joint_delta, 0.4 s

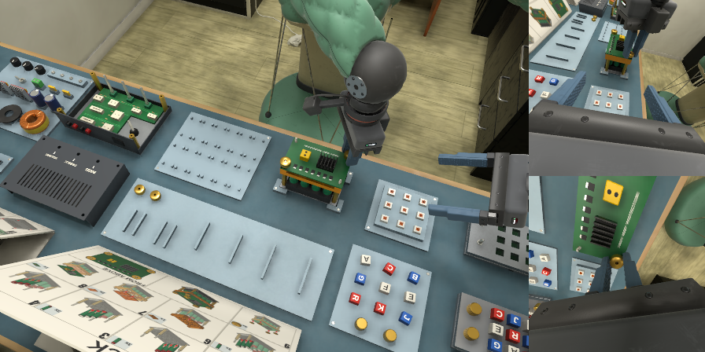R joints 133 -4 -130 93 -39 57 124, 693 212 95, -1 1 -100, -86 -51 0, 21. L joints 77 73 -71 101 148 -68 108, 727 373 137, 0 -91 -41, -100 0 0, 96. Torso joints 460. Base. Camera 1134 222 698, -47 -21 -86, -38 93 -1

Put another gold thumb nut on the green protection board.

R554449429500614458823479 L501500500500499500501500 B500500500
